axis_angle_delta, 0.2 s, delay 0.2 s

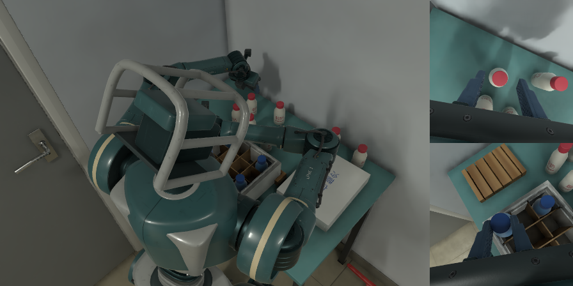R 350 185 979, 34 46 -82, 81 -59 0, 29. L 695 196 928, 42 -2 -91, -5 -100 0, 52. Base. Camera -251 -338 1883, 51 40 -76, 53 -84 -9

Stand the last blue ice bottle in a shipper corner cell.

right position: 0.0 -0.3 -1.4; gripper: 0.0
left position: 0.0 -0.1 -1.5; gripper: 4.2
base: 0.0 0.0 0.0
